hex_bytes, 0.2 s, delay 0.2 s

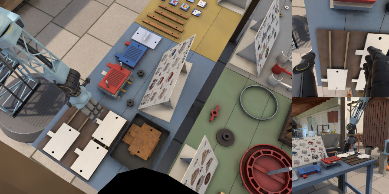R -292 1127 452, 1 100 0, 86 -1 -52, 152, tips 0 -91 176, 30 90 178, 0 90 178, -30 91 178. Base. Camera 1222, 3 91 41, 100 -3 0

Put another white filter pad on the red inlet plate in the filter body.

53978C8357FB80B7FD0008007F1800800800800800800800800800800800800800
